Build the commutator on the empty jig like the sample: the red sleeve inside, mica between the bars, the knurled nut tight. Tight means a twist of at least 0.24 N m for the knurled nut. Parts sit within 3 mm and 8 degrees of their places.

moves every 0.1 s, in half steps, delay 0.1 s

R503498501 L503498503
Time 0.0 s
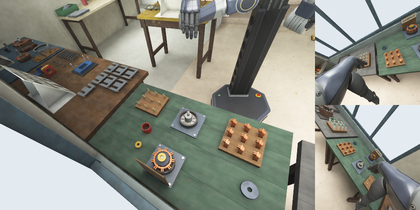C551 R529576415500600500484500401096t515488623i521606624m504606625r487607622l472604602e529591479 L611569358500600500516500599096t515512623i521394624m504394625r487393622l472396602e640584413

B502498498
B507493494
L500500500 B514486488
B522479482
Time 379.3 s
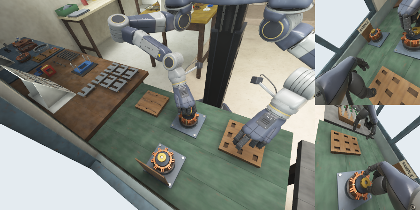C551 R513637347500600500528500404007t501532625i529562626m507544569r491541562l479540556e446563419 L559631307500600500584500554064t515493624i523414625m506414625r490460566l479461560e649610345

Rt512505498i492494497
Rt512507497i492493497
Rt512508498i493492498
Ri495492498
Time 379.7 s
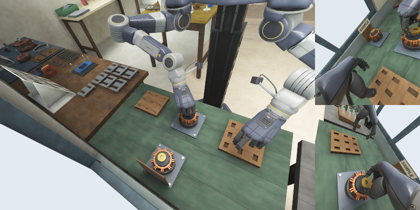C551 R513637347500600500528500404014t510527624i519567625m507544569r491541562l479540556e446563419 L559631307500600500584500554064t515493624i523414625m506414625r490460566l479461560e649610345

Rt505499500i497501500
Rt503497500i498503500
Rt502495500i499505500
Rt498496500i502504500
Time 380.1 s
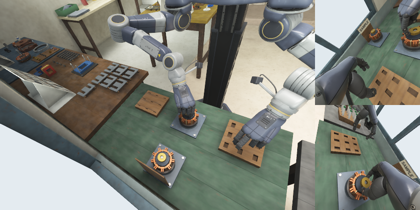C551 R513637347500600500528500404018t516524625i515570626m507544569r491541562l479540556e446563419 L559631307500600500584500554064t515493624i523414625m506414625r490460566l479461560e649610345

Rt490499500i509501500
Rt483504500i516496500
Rt482509500i516491500
Rt489510499i510491499
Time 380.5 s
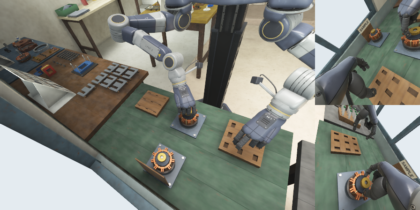C551 R513637347500600500528500404019t503523625i528570626m507544569r491541562l479540556e446563419 L559631307500600500584500554064t515493624i523414625m506414625r490460566l479461560e649610345

Rt499510500i501491499
Rt506511500i495490498
Rt508510499i493490498
Rt509506500i495493499
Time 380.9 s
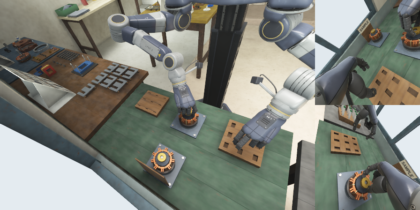C551 R513637347500600500528500404004t498534625i532561625m507544569r491541562l479540556e446563419 L559631307500600500584500554064t515493624i523414625m506414625r490460566l479461560e649610345

Rt509505500i495494498
Rt510504499i494495497
Rt511504499i492495497
Rt513505498i492495497
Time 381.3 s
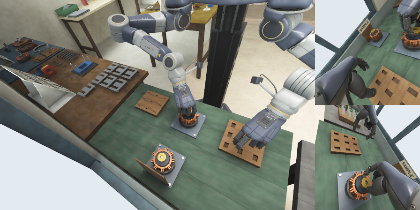C551 R513637347500600500528500404007t501531624i528563625m507544569r491541562l479540556e446563419 L559631307500600500584500554064t515493624i523414625m506414625r490460566l479461560e649610345

Rt513506498i492494498
Rt513508498i493493498
Rt512509498i494492498
hold
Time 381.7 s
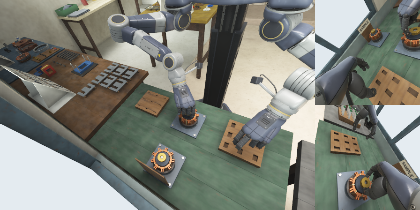C551 R513637347500600500528500404015t511526625i518568625m507544569r491541562l479540556e446563419 L559631307500600500584500554064t515493624i523414625m506414625r490460566l479461560e649610345

Rt504498499i497502500
Rt502496499i498505500
Rt501496500i500505500
R501500502t494498500i506502500
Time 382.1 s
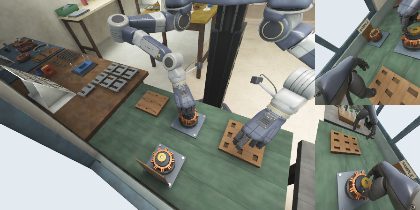C551 R513637347500600500528500404020t516523624i514571625m507544569r491541562l479540556e446563419 L559631307500600500584500554064t515493624i523414625m506414625r490460566l479461560e649610345

Rt486502500i514497500
Rt481507500i517493500
Rt486510500i513491500
Rt495510500i505491499
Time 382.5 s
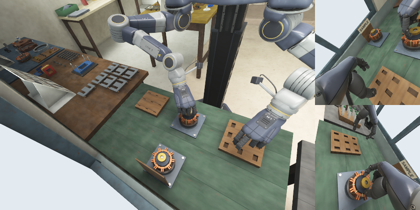C551 R513637347500600500528500404016t499525625i531568626m507544569r491541562l479540556e446563419 L559631307500600500584500554064t515493624i523414625m506414625r490460566l479461560e649610345

Rt504511499i497490498
Rt508511499i493490497
Rt509505500i495493499
Ri495494498
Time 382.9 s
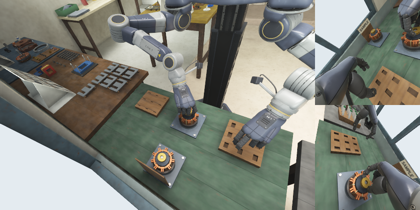C551 R513637347500600500528500404003t498534624i531561625m507544569r491541562l479540556e446563419 L559631307500600500584500554064t515493624i523414625m506414625r490460566l479461560e649610345

Rt509504500i494495498
Rt510504499i493495498
Rt512504499i492495498
Rt513505498i492495498
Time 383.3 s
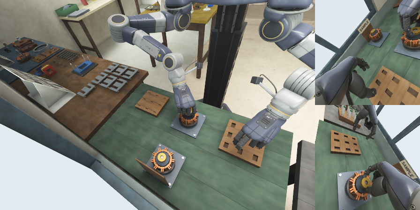C551 R513637347500600500528500404008t502530625i527564625m507544569r491541562l479540556e446563419 L559631307500600500584500554064t515493624i523414625m506414625r490460566l479461560e649610345

Rt513507498i492494498
Rt511509497i493493497
Rt510510497
Rt505499500i497501500
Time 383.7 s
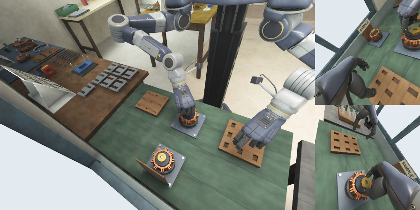C551 R513637347500600500528500404015t513526625i516567625m507544569r491541562l479540556e446563419 L559631307500600500584500554064t515493624i523414625m506414625r490460566l479461560e649610345

Rt503497499i499504500
Rt501495500i499505500
Rt496497500i503504500
Rt488500500i510500500
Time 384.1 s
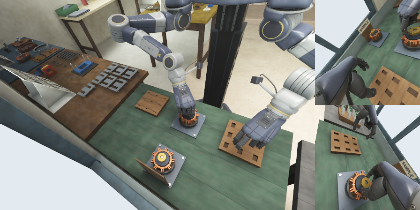C551 R513637347500600500528500404021t516522624i514572625m507544569r491541562l479540556e446563419 L559631307500600500584500554064t515493624i523414625m506414625r490460566l479461560e649610345

Rt482506500i516495500
Rt483509500i516491500
Rt491510500i509491500
Rt501510500i500491499
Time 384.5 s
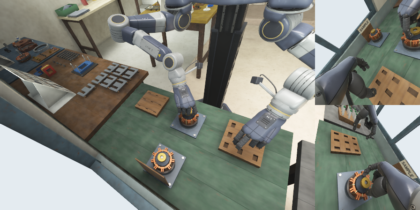C551 R513637347500600500528500404010t495529625i534565626m507544569r491541562l479540556e446563419 L559631307500600500584500554064t515493624i523414625m506414625r490460566l479461560e649610345

Rt508511500i494490498
Rt509510499i494490497
Rt509505500i495493498
Rt509504500i494494498
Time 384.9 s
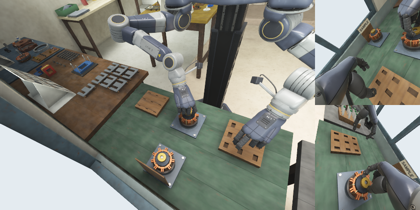C551 R513637347500600500528500404004t498534624i532561625m507544569r491541562l479540556e446563419 L559631307500600500584500554064t515493624i523414625m506414625r490460566l479461560e649610345

Rt510504500i493494498
Rt511504499i492495498
Rt513505498i492494497
Rt513506497i492494497
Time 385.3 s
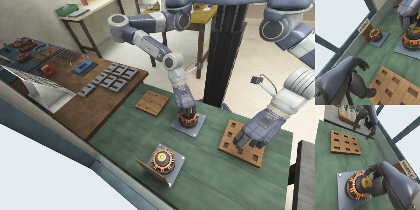C551 R513637347500600500528500404010t504530625i526565626m507544569r491541562l479540556e446563419 L559631307500600500584500554064t515493624i523414625m506414625r490460566l479461560e649610345

Rt512507497i492492497
Rt510509498
Rt508510498i497491498
Rt503497500i498503500
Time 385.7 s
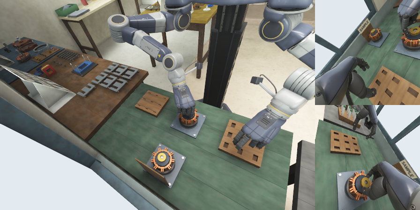C551 R513637347500600500528500404014t514526624i516567625m507544569r491541562l479540556e446563419 L559631307500600500584500554064t515493624i523414625m506414625r490460566l479461560e649610345

Rt502495500i499506500
Rt499495500i501505500
R501500502t492498500i508502500
Rt484503500i515496500
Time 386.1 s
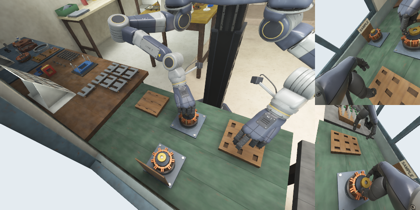C551 R513637347500600500528500404022t515522624i515573625m507544569r491541562l479540556e446563419 L559631307500600500584500554064t515493624i523414625m506414625r490460566l479461560e649610345

Rt482508500i517492500
Rt487510500i511491500
Rt497510499i503491499
Rt505511499i496490498
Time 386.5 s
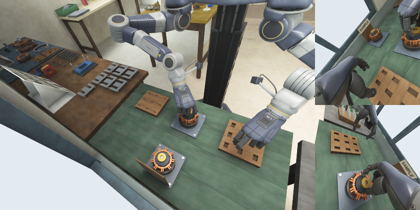C551 R513637347500600500528500404010t496529625i534564625m507544569r491541562l479540556e446563419 L559631307500600500584500554064t515493624i523414625m506414625r490460566l479461560e649610345

Rt508510499i493490498
Rt509505500i495493498
Ri495494498
Rt510504500i494495498
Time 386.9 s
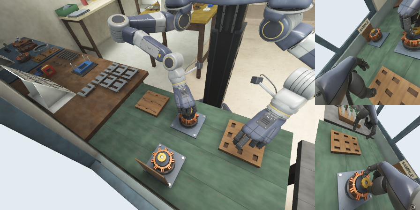C551 R513637347500600500528500404004t499533624i531561625m507544569r491541562l479540556e446563419 L559631307500600500584500554064t515493624i523414625m506414625r490460566l479461560e649610345

Rt511504499i493496498
Rt513505499i492495498
Rt513506498i492494498
Rt513507498i492493498
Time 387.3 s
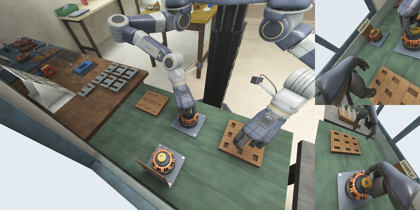C551 R513637347500600500528500404011t504528625i524565626m507544569r491541562l479540556e446563419 L559631307500600500584500554064t515493624i523414625m506414625r490460566l479461560e649610345

Rt512509497i493492497
Rt510510497
Rt505499500i497502500
Rt503496500i499505500
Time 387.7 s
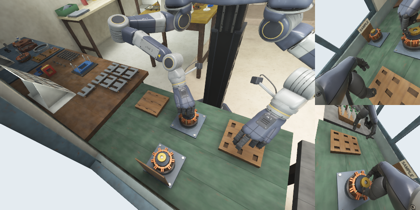C551 R513638347500600500528500404015t514525624i515568625m507544569r491541562l479540556e446563419 L559631307500600500584500554064t515493624i523414625m506414625r490460566l479461560e649610345

Ri499505500
Rt496498500i505503500
Rt487501500i512499500
Rt481506500i517494500
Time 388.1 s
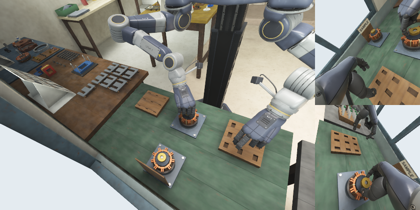C551 R514637347500600500528500404022t513522625i517573625m507544569r491541562l479540556e446563419 L560631307500600500584500554064t515493624i523414625m506414625r490460566l479461560e649610345

Rt484509500i515491500
Rt493510499i507491499
Rt503511500i499490499
Rt508511499i493489498
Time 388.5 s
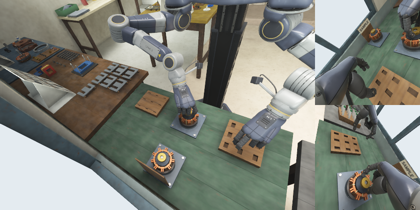C551 R513637347500600500528500404007t496531624i534563625m507544569r491541562l479540556e446563419 L559631307500600500584500554064t515493624i523414625m506414625r490460566l479461560e649610345

Rt509506500
Rt509505500i495494498
Rt509504500i494495498
Rt510504499i493496498
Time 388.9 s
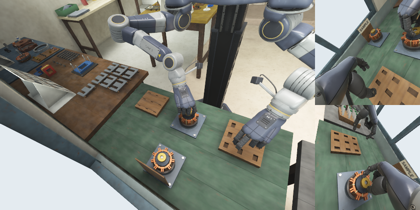C551 R513637347500600500528500404005t500533625i530561625m507544569r491541562l479540556e446563419 L559631307500600500584500554064t515493624i523414625m506414625r490460566l479461560e649610345

Rt511504498i492496497
Rt512505498i492495497
Rt512507498i492494498
Rt512508498i493493498
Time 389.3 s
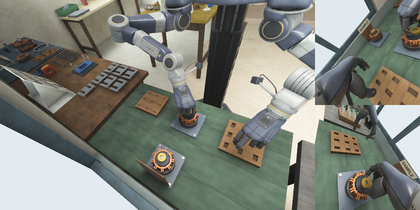C551 R513638347500600500528500404013t507527624i522566625m507544569r491541562l479540556e446563419 L559631307500600500584500554064t515493624i523414625m506414625r490460566l479461560e649610345

Rt510510497
Rt505500499i497501500
Rt503497499i498504500
Rt502495500i499505500
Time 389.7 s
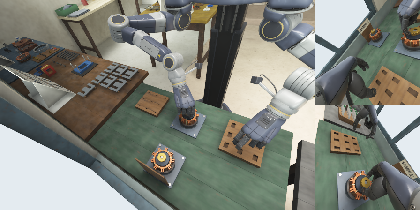C551 R513637347500600500528500404016t515525624i515569625m507544569r491541562l479540556e446563419 L559631307500600500584500554064t515493624i523414625m506414625r490460566l479461560e649610345

Rt498497500i502504500
Rt490499500i509501500
Rt483505500i516496500
Rt482509500i516491500
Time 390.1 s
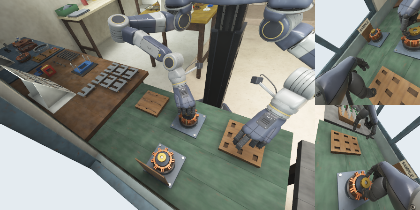C551 R513637347500600500528500404022t510522624i521572625m507544569r491541562l479540556e446563419 L559631307500600500584500554064t515493624i523414625m506414625r490460566l479461560e649610345

Rt489510500i510491500
Rt499510500i501491499
Rt507511500i495490498
Rt509510499i494490497
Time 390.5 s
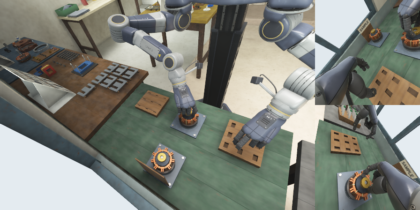C551 R513637347500600500528500404005t497533624i533562625m507544569r491541562l479540556e446563419 L559631307500600500584500554064t515493624i523414625m506414625r490460566l479461560e649610345

Rt509506500i495493498
Rt509504500i494494498
Rt510504500i493494498
Rt511504499i492495498
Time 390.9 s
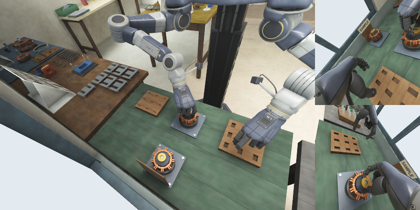C551 R513637347500600500528500404006t500532624i530562625m507544569r491541562l479540556e446563419 L559631307500600500584500554064t515493624i523414625m506414625r490460566l479461560e649610345

Rt512505498i492495497
Rt513506498i492494497
Rt513507498i493492498
Rt511508498i494491498
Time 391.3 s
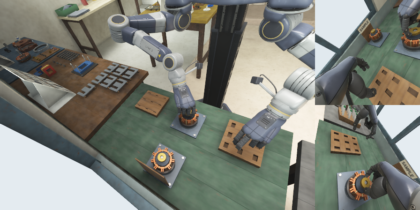C551 R513638347500600500528500404013t508527625i520567625m507544569r491541562l479540556e446563419 L559631307500600500584500554064t515493624i523414625m506414625r490460566l479461560e649610345

Rt509510497
Rt504498500i498502500
Rt502495500i499505500
R502500504t500495500i500505500
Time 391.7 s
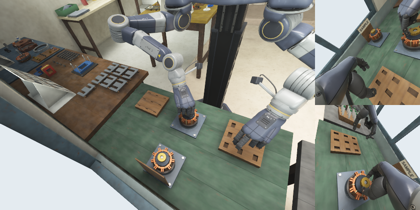C551 R513637347500600500528500404017t516525625i515569626m507544569r491541562l479540556e446563419 L559631307500600500584500554064t515493624i523414625m506414625r490460566l479461560e649610345

Rt493497500i506503500
Rt485502500i513498500
Rt481507500i517493500
Rt486510499i513491499
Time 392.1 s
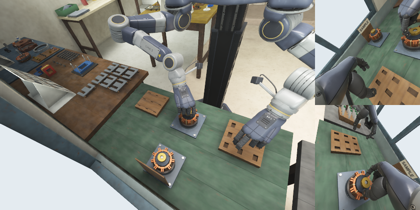C551 R513638347500600500528500404020t505522625i524571626m507544569r491541562l479540556e446563419 L559631307500600500584500554064t515493624i523414625m506414625r490460566l479461560e649610345

Rt495510499i505491499
Rt504511500i497490499
Rt508510499i494490498
Rt509506500
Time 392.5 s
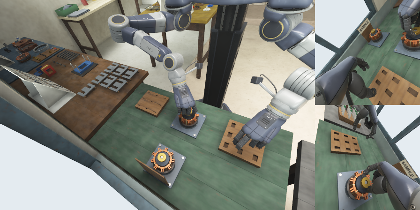C551 R513638347500600500528500404004t498534625i532561625m507544569r491541562l479540556e446563419 L559631307500600500584500554064t515493624i523414625m506414625r490460566l479461560e649610345

Rt509505500i495494498
Rt509504500i494495498
Rt511504499i493495498
Rt512504498i492495497
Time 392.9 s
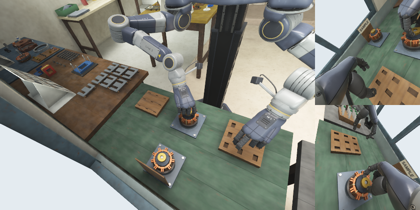C551 R513638347500600500528500404006t500532625i529563625m507544569r491541562l479540556e446563419 L559631307500600500584500554064t515493624i523414625m506414625r490460566l479461560e649610345

Rt513505498i492494497
Rt513507498i492493498
Rt512509498i493492498
hold
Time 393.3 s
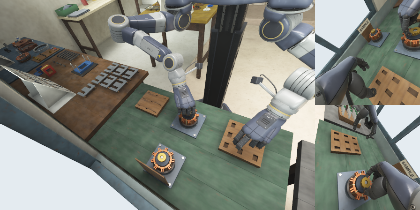C551 R513638347500600500528500404014t510526625i519567626m507544569r491541562l479540556e446563419 L559631307500600500584500554064t515493624i523414625m506414625r490460566l479461560e649610345

Rt505499500i497501500
Rt503496500i498504500
Rt502495500i499505500
Rt496497499i503503499
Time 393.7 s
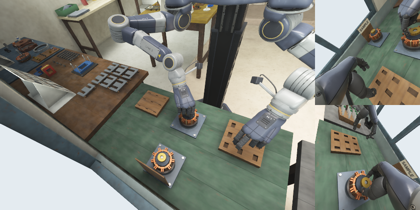C551 R513638347500600500528500404019t516523625i515571626m507544569r491541562l479540556e446563419 L559631307500600500584500554064t515493624i523414625m506414625r490460566l479461560e649610345

Rt488500500i511500500
Rt482506500i516494500
Rt483509500i516491500
Rt491510499i508491499
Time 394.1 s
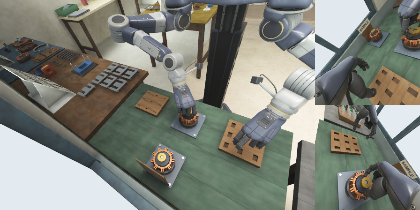C551 R513638347500600500528500404017t501524625i529569626m507544569r491541562l479540556e446563419 L559631307500600500584500554064t515493624i523414625m506414625r490460566l479461560e649610345

Rt501510500i500491499
Rt507511499i494490498
Rt508510499i493491498
Rt509505500i495493498
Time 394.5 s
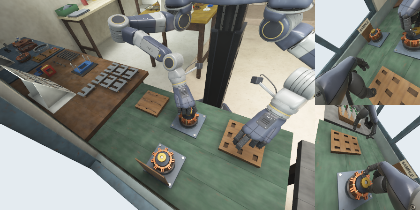C551 R513638347500600500528500404003t498534624i532561625m507544569r491541562l479540556e446563419 L559631307500600500584500554064t515493624i523414625m506414625r490460566l479461560e649610345

Ri494494498
Rt511504500i494495498
Rt511504499i492495498
Rt513505498i492495497
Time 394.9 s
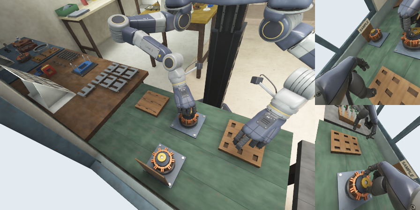C551 R513638347500600500528500404008t502531625i528564625m507544569r491541562l479540556e446563419 L559631307500600500584500554064t515493624i523414625m506414625r490460566l479461560e649610345

Rt513506497i492494497
Rt512508497i493492497
Rt510509497i494491498
hold
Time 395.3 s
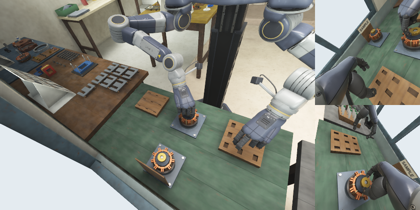C551 R513638347500600500528500404014t512526624i518568625m507544569r491541562l479540556e446563419 L559631307500600500584500554064t515493624i523414625m506414625r490460566l479461560e649610345

Rt503497500i498503500
Rt501495500i499505500
Rt499495500i501505500
R501500502t492498500i508502500
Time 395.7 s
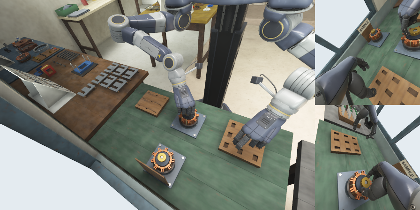C551 R513638347500600500528500404020t516523624i514571625m507544569r491541562l479540556e446563419 L559631307500600500584500554064t515493624i523414625m506414625r490460566l479461560e649610345

Rt484503500i515497500
Rt482508500i517492500
Rt487510500i511491500
Rt497510500i503491499
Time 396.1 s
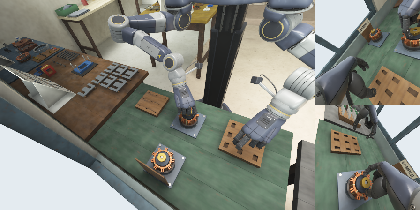C551 R513638347500600500528500404015t498526625i532568626m507544569r491541562l479540556e446563419 L559631307500600500584500554064t515493624i523414625m506414625r490460566l479461560e649610345

Rt505511499i496490498
Rt509510500i494490498
Rt509505500i495493499
Ri495494498
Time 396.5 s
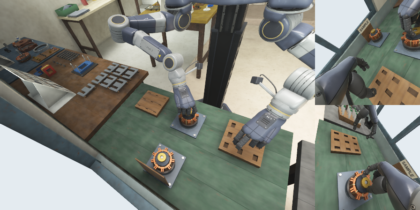C551 R513638347500600500528500404004t498534624i532561625m507544569r491541562l479540556e446563419 L559631307500600500584500554064t515493624i523414625m506414625r490460566l479461560e649610345

Rt510504499i494495497
Rt511504499i493495498
Rt512504499i491495498
Rt513506498i491494498
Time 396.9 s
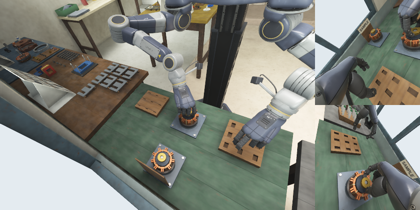C551 R513638347500600500528500404009t502530624i527564625m507544569r491541562l479540556e446563419 L559631307500600500584500554064t515493624i523414625m506414625r490460566l479461560e649610345

Rt513507498i492493498
Rt512509497i494492497
Rt510510497
Rt505499500i497501500
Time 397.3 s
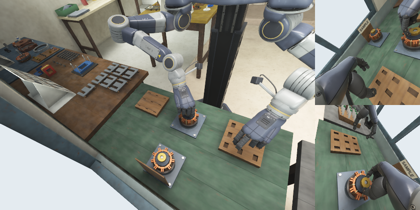C551 R513638347500600500528500404015t513526624i516568625m507544569r491541562l479540556e446563419 L559631307500600500584500554064t515493624i523414625m506414625r490460566l479461560e649610345

Rt502496500i498504500
Rt501495500i499505500
Rt496497500i505503500
Rt487501500i512499500
